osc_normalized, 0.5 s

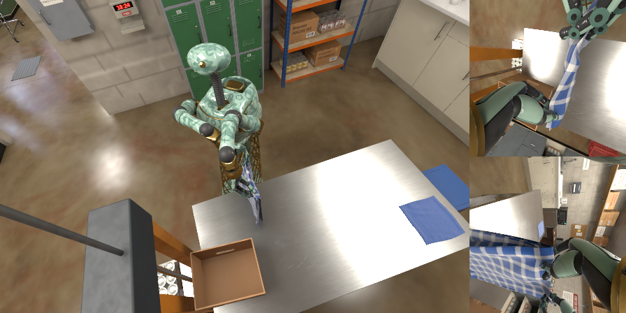R 325 253 337, 51 47 -72, -62 78 7, 0, tips 15 46 101, 18 58 105, 4 31 101. L 419 343 337, -5 82 -56, -40 50 77, 0, tips 13 -33 105, 16 -46 104, 2 -42 107. Camera 722 527 1122, -44 -34 -83, -46 88 -11

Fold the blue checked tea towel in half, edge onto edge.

[-0.041, 0.043, -0.006, 0.050, 0.048, 0.000, 1.00, 0.000, 0.000, 0.000, 0.000, 0.000, 0.000, 0.000, 0.000, 0.000, -0.038, 0.046, 0.002, 0.047, 0.034, 0.000, 1.00, 0.000, 0.000, 0.000, 0.000, 0.000, 0.000, 0.000, 0.000, 0.000]
